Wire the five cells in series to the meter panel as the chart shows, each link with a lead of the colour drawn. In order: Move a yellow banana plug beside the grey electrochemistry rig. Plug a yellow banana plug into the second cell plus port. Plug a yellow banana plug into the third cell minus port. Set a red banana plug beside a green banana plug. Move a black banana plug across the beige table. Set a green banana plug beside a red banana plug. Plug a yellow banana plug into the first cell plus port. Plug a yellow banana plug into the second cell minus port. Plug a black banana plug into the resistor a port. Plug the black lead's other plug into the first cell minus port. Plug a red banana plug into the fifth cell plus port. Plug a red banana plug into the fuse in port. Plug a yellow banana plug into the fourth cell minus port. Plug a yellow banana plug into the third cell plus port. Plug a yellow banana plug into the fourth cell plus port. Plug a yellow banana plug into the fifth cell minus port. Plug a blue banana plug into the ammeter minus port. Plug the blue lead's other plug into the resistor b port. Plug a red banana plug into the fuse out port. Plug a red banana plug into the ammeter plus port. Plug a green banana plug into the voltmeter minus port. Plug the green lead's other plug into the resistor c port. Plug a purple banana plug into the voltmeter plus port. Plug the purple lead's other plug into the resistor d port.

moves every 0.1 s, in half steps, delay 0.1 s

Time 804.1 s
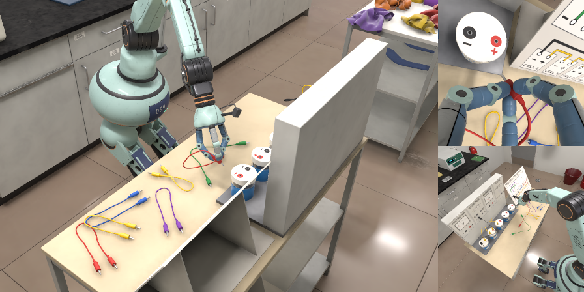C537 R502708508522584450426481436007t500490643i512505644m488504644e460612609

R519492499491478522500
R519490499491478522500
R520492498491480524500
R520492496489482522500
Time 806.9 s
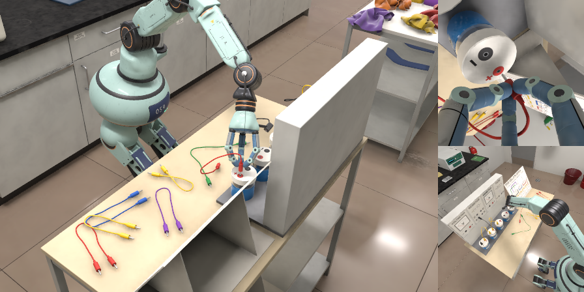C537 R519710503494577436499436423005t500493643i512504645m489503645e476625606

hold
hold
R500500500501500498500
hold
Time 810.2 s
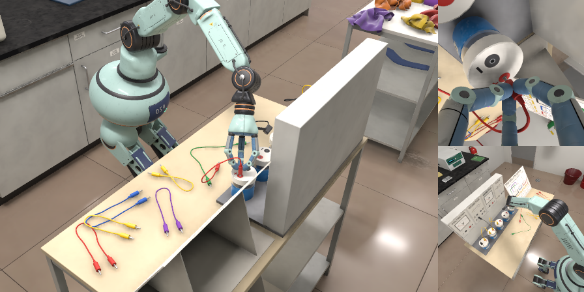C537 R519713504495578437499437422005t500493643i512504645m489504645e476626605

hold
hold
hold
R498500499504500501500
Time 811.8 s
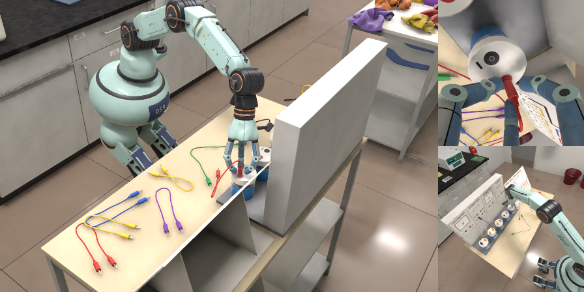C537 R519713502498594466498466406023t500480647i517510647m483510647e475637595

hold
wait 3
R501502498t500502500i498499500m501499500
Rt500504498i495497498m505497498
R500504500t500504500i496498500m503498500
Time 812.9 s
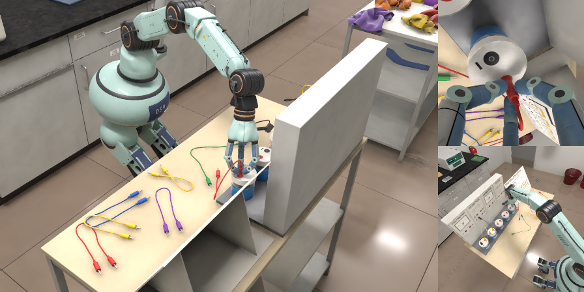C537 R519714501497594466498466406011t500487646i512507646m488507646e475638595

R500500500t500512494i484491490m516491490
Rt500516492i478488486m522488486
Rt500518490i476487483m524487483
hold
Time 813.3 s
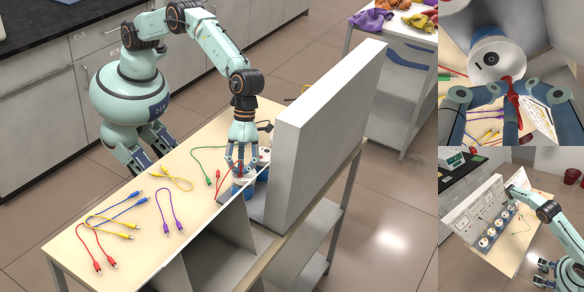C537 R519714502497594466498466406007t500488645i511505645m489505645e475638595

hold
R500500500
R500502500
R498506499
R498508499
R498508499
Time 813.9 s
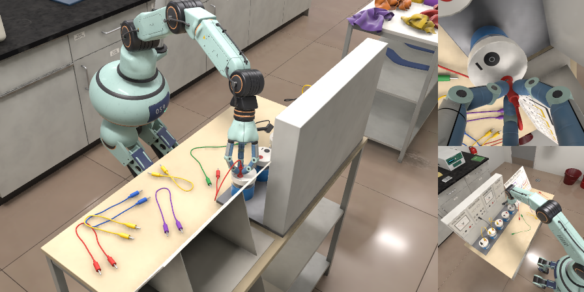C537 R519715502498594466498466406007t500489645i510505645m489505645e475638595

R499508498
R499510498
R499512498
R499514498
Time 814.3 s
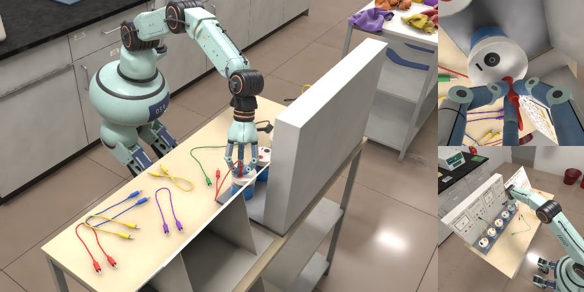C537 R519715502498594466498466406007t500489645i510505645m490506645e475638595

R499514498
R499516498
R499518498
R499520498
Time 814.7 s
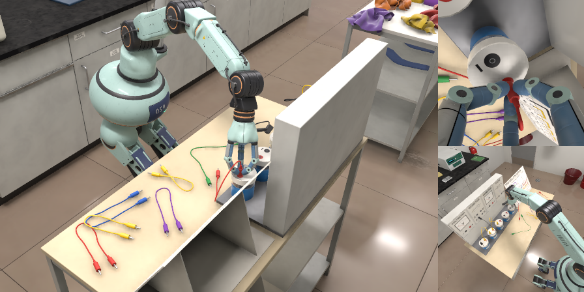C537 R519715502498594466498465406007t500489644i510505645m490506645e475638595

R499520498
R499516498
R499516498
hold
hold
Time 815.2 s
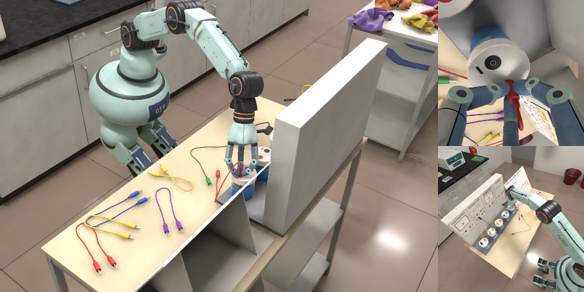C537 R519716502498594466498466406007t500489644i510505645m490506645e475638594

R499512498
R499510498
R499508498
R499506498
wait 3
R499502498
R499500498
R498498499
R498496499
R501494498
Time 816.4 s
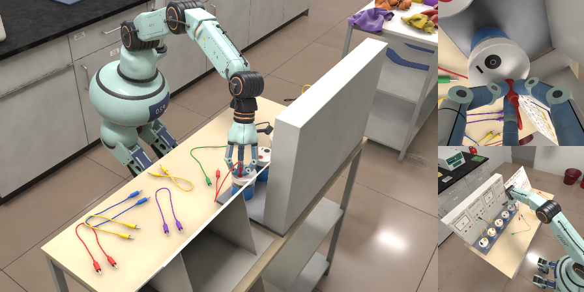C537 R519716502497594466498466406007t500489645i511505645m489505645e475638594

hold
R500492500
hold
hold
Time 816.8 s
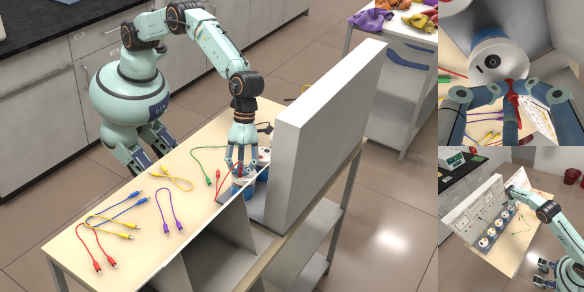C537 R519716502497594466498466406007t500488645i511505645m489505645e475638594

R498492499
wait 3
Rt500515491i479489485m521489485
Rt500506496i490496493m510495493
Rt500494501i503503500m497503500
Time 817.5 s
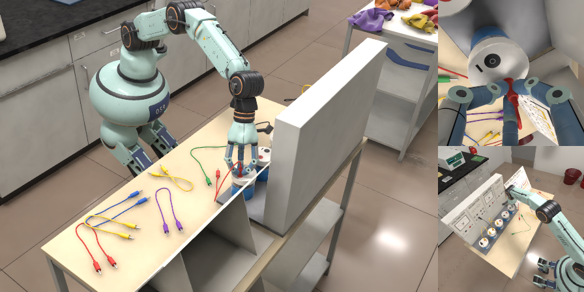C537 R519715502497594466498466406008t500488645i511504645m489505645e475638594

Rt500490501i508507501m492506501
Rt500490502i509508502m491507502
Rm492506502
Rt500498501i503502501m497502501
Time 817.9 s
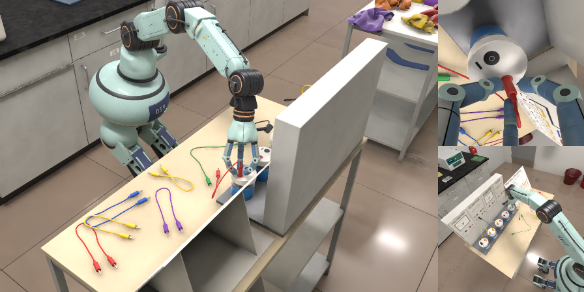C537 R519715502497594466498466406028t500477647i519511647m481511646e475637595

Rt500501500
Ri499499500
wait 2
R503486503
R504468507
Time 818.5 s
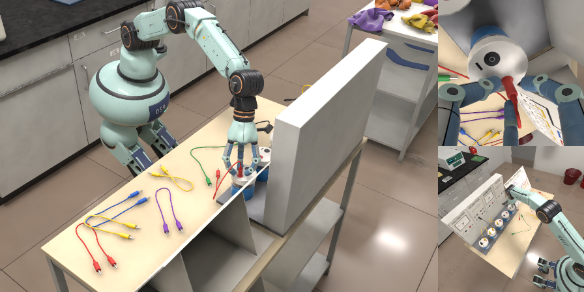C537 R519715502497594466498466406028t500478647i519511647m481511647e475637595

R502456515
R499452525502496501500
R490462541508488502500
R482478551514482502500
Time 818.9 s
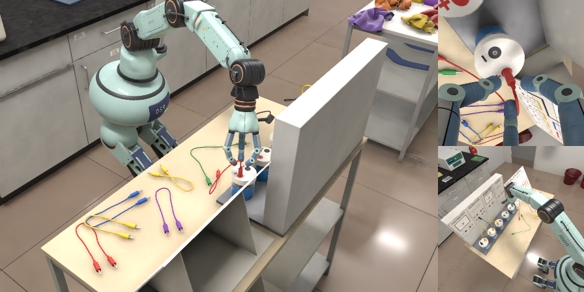C537 R519705506498594467500467406028t500478647i519511647m481511647e473630599

R485488535510486501500
hold
hold
hold
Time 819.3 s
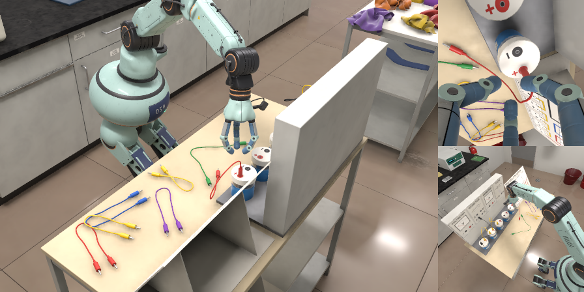C537 R517703512500596472508472404028t500478647i519511647m481511647e471626602

hold
R486504525508490502500
R473510548515480505500
R463518554517476505500
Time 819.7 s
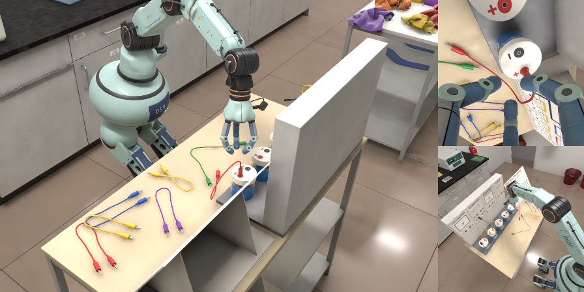C537 R515704515500597475513476404028t500478647i519511647m481511647e470623603

R463530547517474505500
R464542541518474503500
R466552538518476503500
R470558529516478503500
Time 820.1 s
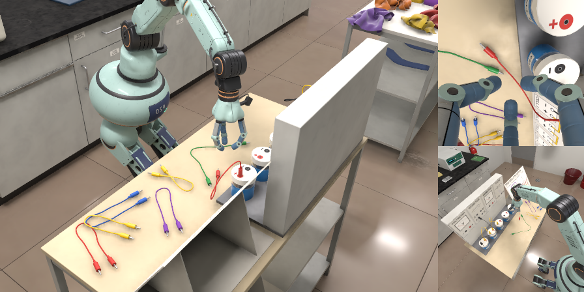C537 R507712526501599488532488406028t500478647i519511647m481511647e467620605

R480562519514480502500
R484566510511484503500
R486566504510486503500
R489554501506490502500
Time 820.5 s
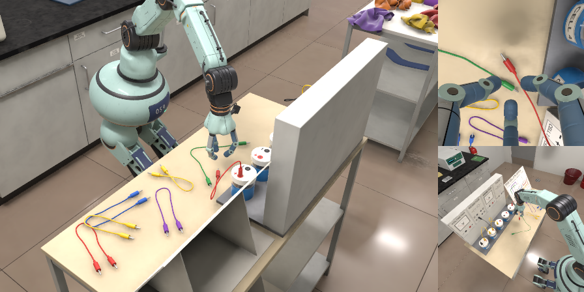C537 R503725530499600497545498411028t500478647i519511647m481511647e468625600

R494536500504494501500
R498518501
R500506500
hold
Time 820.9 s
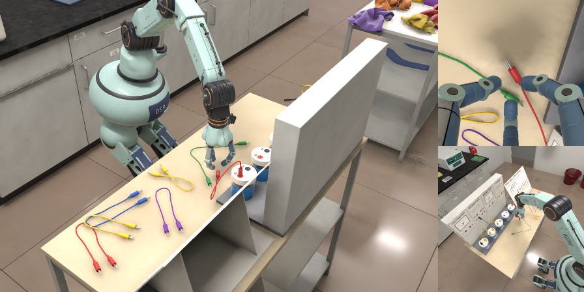C537 R502732530499600500549500413028t500478647i519511647m481511647e468627598

hold
R502516499501502498500m501500500
R503532497
R502534494501502498500
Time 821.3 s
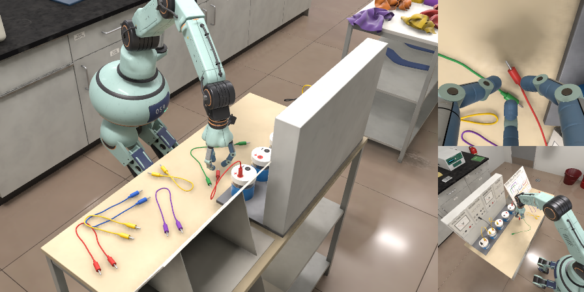C537 R502734530500600500548500412028t500478647i519511647m481511647e469629597

R501524496
R500520500
R500518500
R500512500
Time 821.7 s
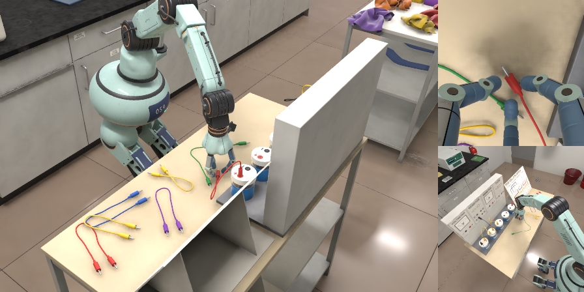C537 R502740530500600500547500412027t500478647i519511647m481511647e469631595

R500508500
R499506502
R500506500
R500506500
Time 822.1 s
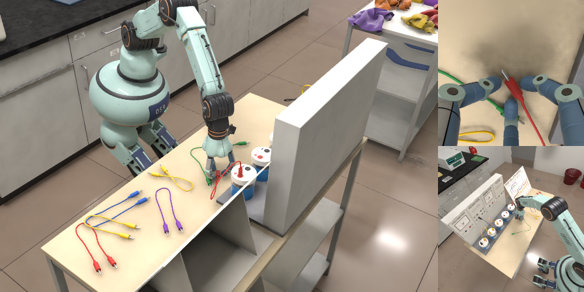C537 R502742530500600500547500412027t500478647i519511647m481511647e470632595

hold
R498504499
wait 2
R500504500t500501500i499499500m501499500
R500506500t500505498i495497498m505497498
Rt500508497i490494496m509494496
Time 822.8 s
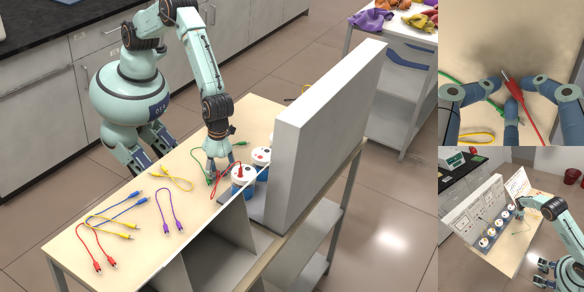C537 R502742530500600500547500412025t500479646i518510646m483510646e470632595

R500506500m509495496
Rm505497498
R500504500t500505498i492495496m507498497
Rt500505498m506499498
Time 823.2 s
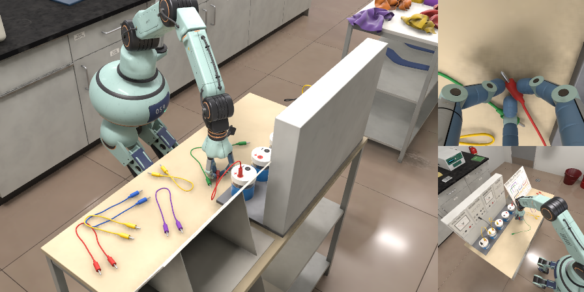C537 R502743530500600500547500412015t500484645i514508645m487506644e470632595

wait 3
Rm505500498
hold
hold
R501500502500504500500
R503496505500510500500
R506492508500516500500i492494496m505501498
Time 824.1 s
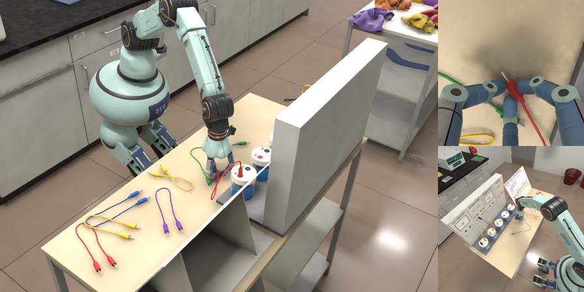C537 R502742530501600500545500411014t500484645i514508645m488506644e470632595

R507488511500522500500
R507490512500528500500
R509494513500530500500i492493495
R509500513500530500500
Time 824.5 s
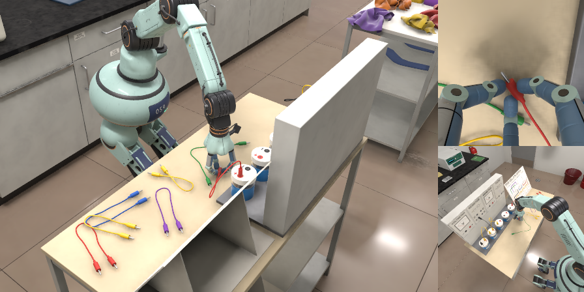C537 R504741532501600500529500404014t500485645i514508645m488507644e470630597

R509502511500530500500
R509500511500530500500
R509500513500530500500
R507500512500530500500
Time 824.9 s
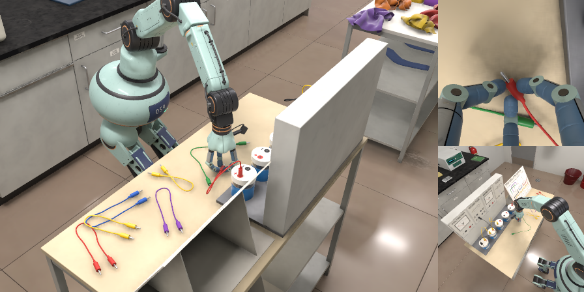C537 R506741535501600500507500400014t500484645i515508645m488506644e471629598

R505498510500530500500
R507500511500530500500
R509502511500530500500
R509500511500530500500
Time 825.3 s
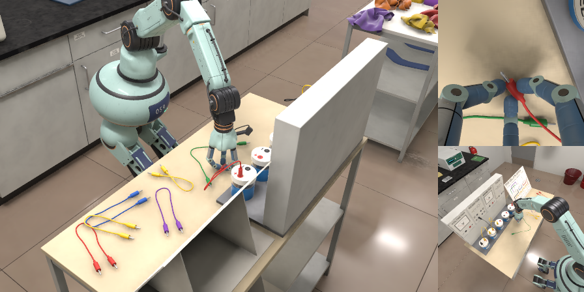C537 R507741537500600500484500401014t500484645i515508645m488506644e472628600

R509498513500530500500
R507504511500528500500i491493495m504502499
R508510507500526500500
R507512504500520500500
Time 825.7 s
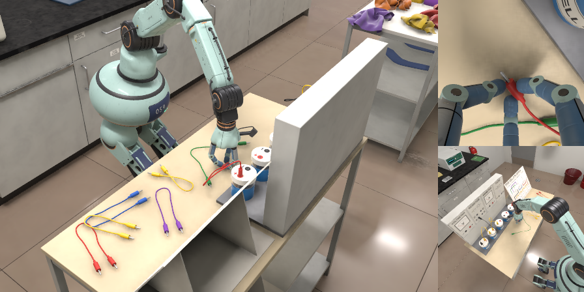C537 R509741540500600499463500407014t500484645i515508645m489507644e473628601

R505510504500512500500
R503506503500506500500
hold
hold
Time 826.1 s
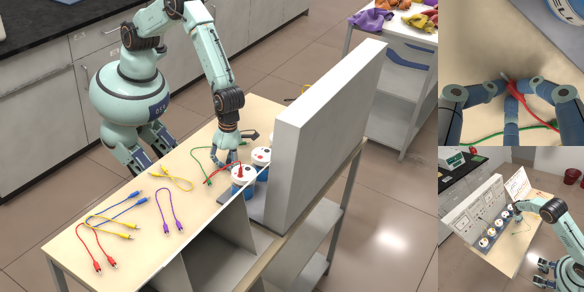C537 R510743540500600499455499411014t500485645i514508645m488507644e474629601

R500500500
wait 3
Rt501503499i492494496m503501500
Rt500501500i497497499m501500500
Rt500499500i501500500m499500500
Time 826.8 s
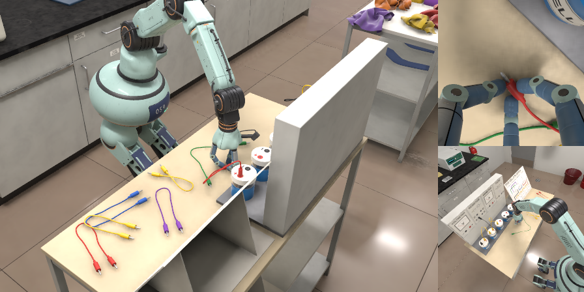C537 R510743540500600499455500411015t500484645i515508645m488507644e473629601

Rt500497500i502501500m498502500
Ri502501500m498502500
hold
hold
